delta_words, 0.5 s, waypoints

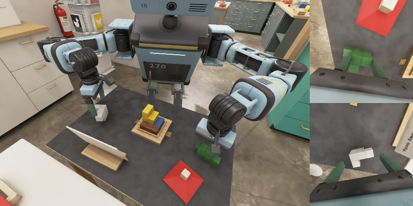R -240 427 469, 0 100 0, -1 0 -100, 105. L 201 474 279, 0 100 0, -80 0 61, 54. Base. Camera 523, 1 66 75, 100 -2 0

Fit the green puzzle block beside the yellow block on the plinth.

R down 4 tipaway 0 L left 108 up 102 away 53 ccw 5 close 11
